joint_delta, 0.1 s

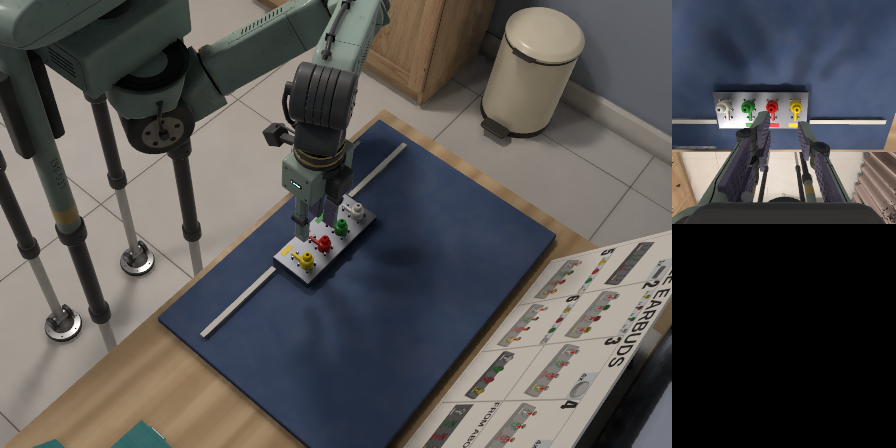R joints -62 114 57 114 -127 -107 -64, 573 -25 112, 1 -1 -100, -2 -100 1, 34. Torso joints 606. Base. Camera 932 -541 1006, -30 49 -82, 78 62 8

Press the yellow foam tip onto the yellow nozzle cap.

R450482470518492478522540 T501 B500500500
